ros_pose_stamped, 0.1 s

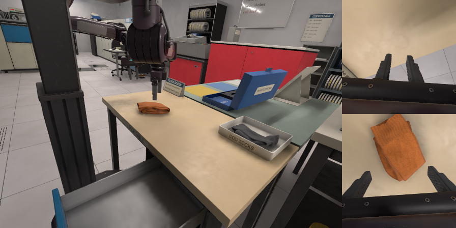R 292 17 277, 2 -1 -100, 71 71 0, 110. L 286 261 309, 15 3 -99, -82 56 -10, 28. Base. Camera -154 -623 530, 59 69 -42, 78 -62 8
right_pose: {position: {x: 0.2919, y: 0.0173, z: 0.2771}, orientation: {x: 0.384, y: 0.923, z: -0.003, w: 0.012}}
right_gripper: {position: 0.1096}
left_pose: {position: {x: 0.2857, y: 0.2607, z: 0.3091}, orientation: {x: -0.467, y: 0.881, z: -0.021, w: 0.072}}
left_gripper: {position: 0.0284}
base: {forward: 0.0000, left: 0.0000, turn_left: 0.000}

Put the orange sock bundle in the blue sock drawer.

right_pose: {position: {x: 0.2944, y: 0.0152, z: 0.2774}, orientation: {x: 0.360, y: 0.933, z: 0.000, w: 0.001}}
right_gripper: {position: 0.1100}
